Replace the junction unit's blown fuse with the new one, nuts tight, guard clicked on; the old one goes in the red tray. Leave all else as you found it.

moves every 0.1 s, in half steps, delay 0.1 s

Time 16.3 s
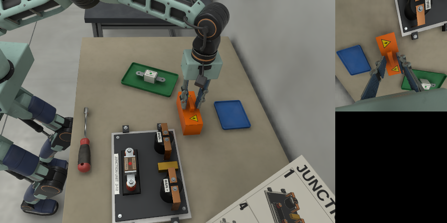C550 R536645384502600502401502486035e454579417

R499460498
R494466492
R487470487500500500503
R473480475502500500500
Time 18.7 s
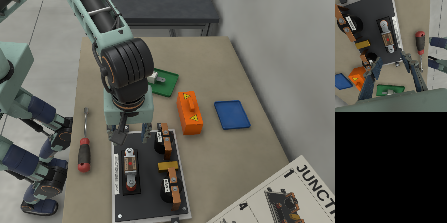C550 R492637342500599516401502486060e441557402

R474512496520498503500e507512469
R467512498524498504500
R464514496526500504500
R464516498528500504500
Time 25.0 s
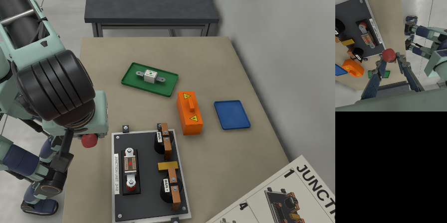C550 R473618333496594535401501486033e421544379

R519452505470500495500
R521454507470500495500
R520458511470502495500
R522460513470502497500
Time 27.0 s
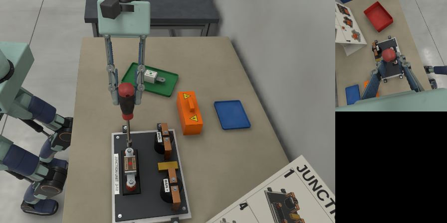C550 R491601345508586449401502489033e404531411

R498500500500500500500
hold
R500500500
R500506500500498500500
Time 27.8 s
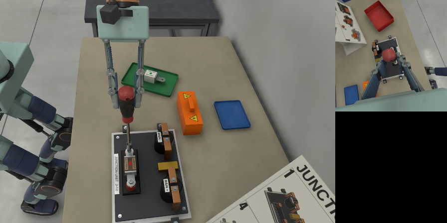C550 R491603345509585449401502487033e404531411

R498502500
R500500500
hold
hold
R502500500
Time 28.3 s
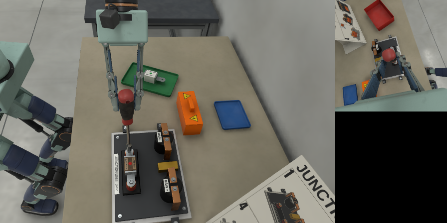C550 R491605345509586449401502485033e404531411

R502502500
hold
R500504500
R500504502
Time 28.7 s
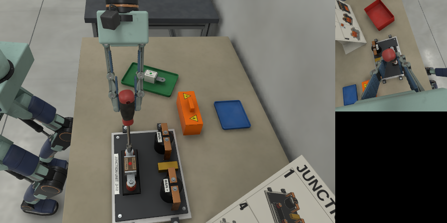C550 R491605345509586449401502485033e404531411

R500506502
R500506500
hold
hold
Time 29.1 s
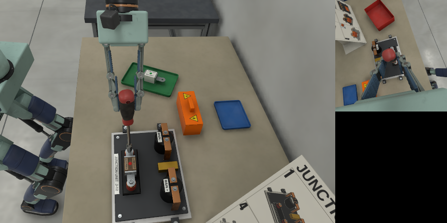C550 R491605345510585449401502485033e404531411

R500506500500500500500
hold
R500506500500498500500
R500506498500490500500
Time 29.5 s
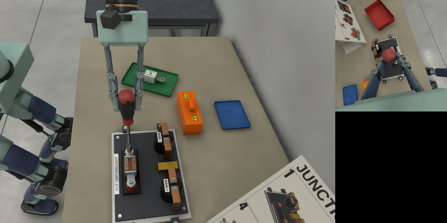C550 R491605345510585449401502485033e404531411

R499506498500482500500
R499506498500478500500
R498506500500476500500
R498506500500476500500
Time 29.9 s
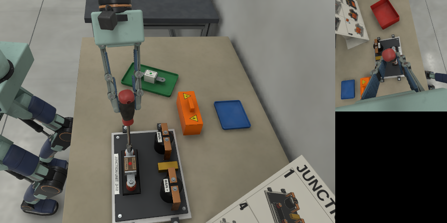C550 R491605345517585450404502472033e400529409

R498504500502476500500
R499504498501476502500
R499504498501476502500
R498504500500478500500
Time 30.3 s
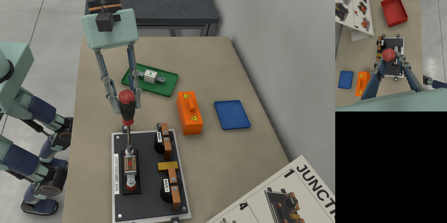C550 R490605345525585454411502455033e393527407

R498504500500478500500
R498504500500476502500
R499504498502478500500
R499504498502486500500
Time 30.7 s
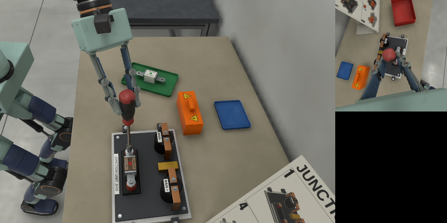C550 R490605344533585459419502441033e388526405

hold
hold
hold
R500504500500492500500
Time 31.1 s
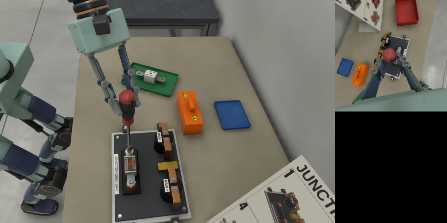C550 R490605344534585460422502438033e387526405

R498504500500482500500
R498504500500478500500
R498504500500478500500
R498504500500480500500
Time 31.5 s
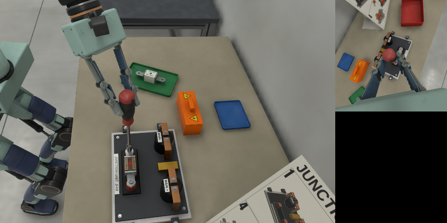C550 R490605344539585465430502428033e384525404

R499504498502480500500
R499504498502478500500
R500504500500478502500
R498504500500480500500
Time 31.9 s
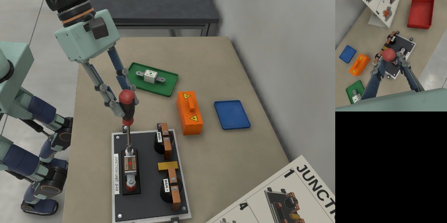C550 R489605344544585472443503418033e382525403

R498504500500480500500
R498504500500478500500
R500504500500478502500
R500504498500478502500
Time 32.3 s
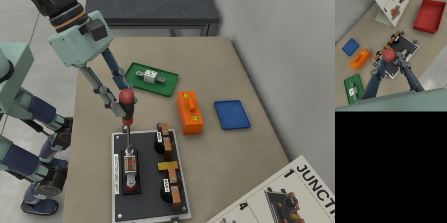C550 R489605344549585479456502410033e380525402

R500504498500480500500
hold
hold
hold
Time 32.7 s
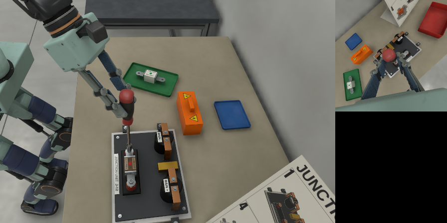C550 R489605344551585484466502406033e381525402

R500502500
R500502498500502500500
R500500498
R500500498500504502500
hold
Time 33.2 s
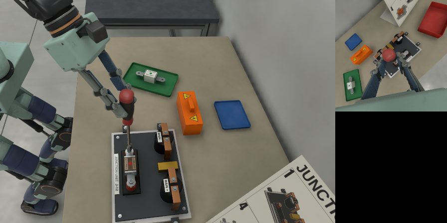C550 R489605344551585484466503406033e381525402

hold
hold
R500502498
hold
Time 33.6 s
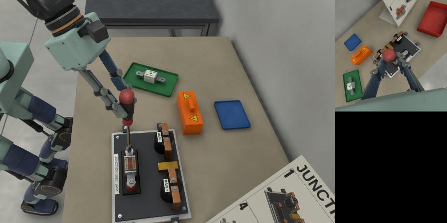C550 R489605344550585483464502407033e381525402

R500504498
hold
hold
R503500505496500501500
R504498511493500503500
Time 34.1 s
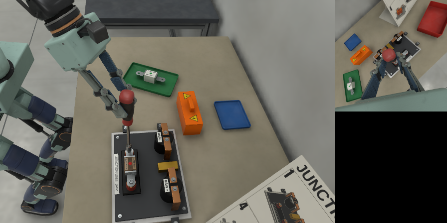C550 R489605343550585483464502407033e381525402

R507498516491500504500
R508498516491500502500
R505500512
hold
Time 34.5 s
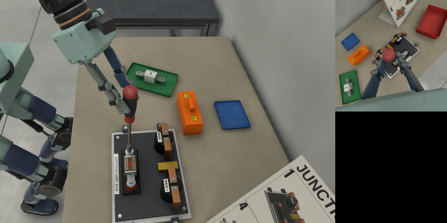C550 R490605347548585477464495407033e380525402

R500502500500500500500
R500502500
hold
hold
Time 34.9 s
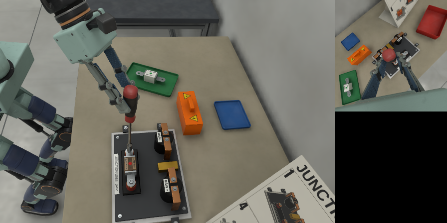C550 R490606347548585477464495407033e380525402

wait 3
R499502498
hold
hold
R500502498
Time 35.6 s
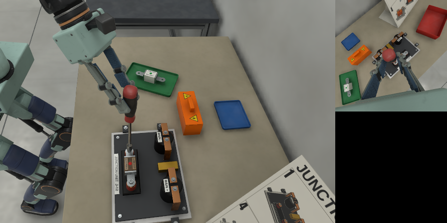C550 R490606347548585478464496407033e380525402

hold
R499502496
hold
hold
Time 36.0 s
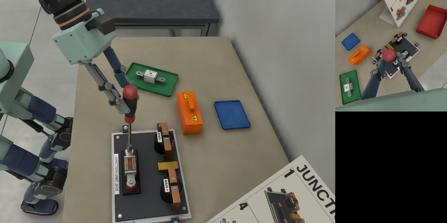C550 R490606346549585478464496407033e380525402

hold
R500502500498508501500
R500502500498514501500
R500502500498516501500
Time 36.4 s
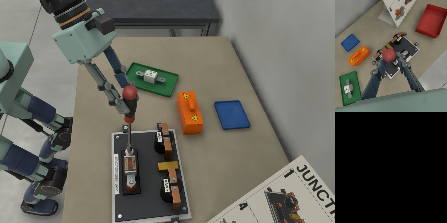C550 R490606347547584475459496409033e380525403

R500502500500516500500
R500502500500516500500
R500502500498514501500
R500502500498508501500
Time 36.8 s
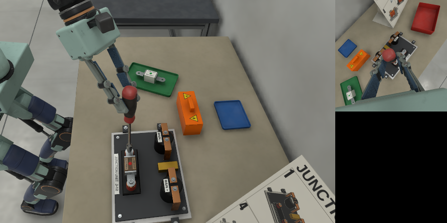C550 R490606347545584470449496414033e380525403

hold
hold
hold
R500502498500508502500
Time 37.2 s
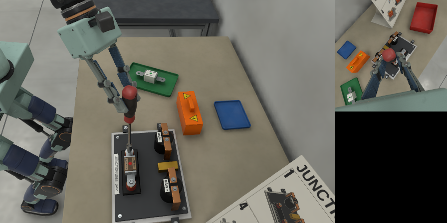C550 R490606347545584469448496415033e380525403

R500502500500514502500
R500502500498514501500
R500502500498514500500
R500502500498516500500
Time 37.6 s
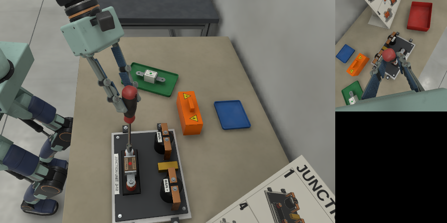C550 R490606347542584465439497421033e382525403

R502502500498514501500
R502502499498510501500
hold
hold
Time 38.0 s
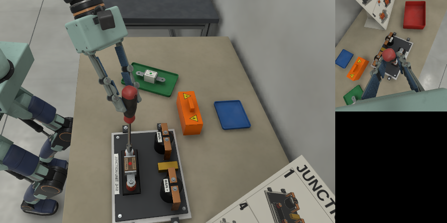C550 R491606347539583461434496425033e383525404

hold
R500502500500506502500
R500502500498512501500
R501502502498514501500
R502502500498516501500
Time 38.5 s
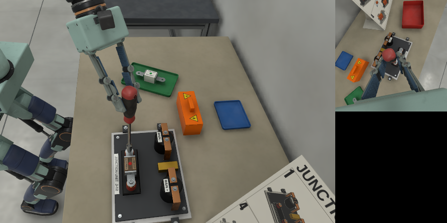C550 R491606347537583459429497429033e384525404

R500502498500516500500
R500502498500514500500
R500502500
hold
